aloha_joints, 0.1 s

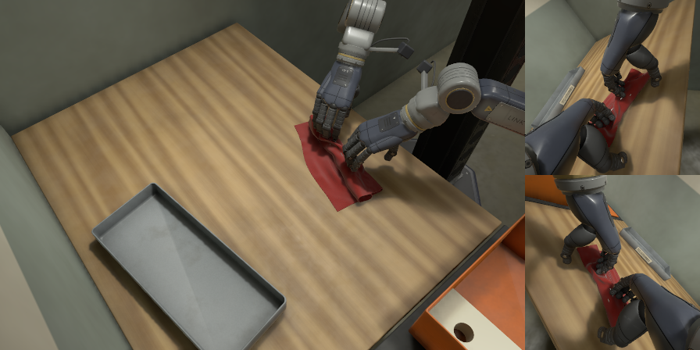R joints 28 17 -61 116 7 -86 15, 421 -31 859, 2 1 -100, 91 42 3, 61, tips 15 10 124, 21 86 126, 4 87 125, -13 85 121, -28 87 109. L joints 54 47 -90 113 40 -70 15, 432 77 855, 0 0 -100, -78 63 0, 60, tips 15 -9 124, 21 -84 125, 4 -84 125, -13 -85 121, -28 -87 109. Torso joints 553. Base. Camera 927 405 1574, -32 -49 -81, -80 60 -5
[0.938, 0.820, -1.565, 1.975, 0.699, -1.216, 0.262, 0.62, 0.015, -0.009, 0.124, 0.021, -0.084, 0.125, 0.004, -0.084, 0.125, -0.013, -0.085, 0.121, -0.028, -0.087, 0.109, 0.480, 0.305, -1.063, 2.018, 0.130, -1.495, 0.258, 0.64, 0.015, 0.010, 0.124, 0.021, 0.086, 0.126, 0.004, 0.087, 0.125, -0.013, 0.085, 0.121, -0.028, 0.087, 0.109, 0.553, 0.000, 0.000, 0.000]

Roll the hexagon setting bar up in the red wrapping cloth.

[0.928, 0.836, -1.541, 1.996, 0.722, -1.252, 0.274, 0.62, 0.015, -0.010, 0.124, 0.021, -0.084, 0.125, 0.004, -0.085, 0.126, -0.013, -0.085, 0.121, -0.028, -0.087, 0.109, 0.455, 0.331, -1.054, 2.031, 0.149, -1.544, 0.280, 0.61, 0.015, 0.009, 0.124, 0.021, 0.083, 0.125, 0.005, 0.081, 0.125, -0.013, 0.085, 0.121, -0.028, 0.088, 0.109, 0.552, 0.000, 0.000, 0.000]
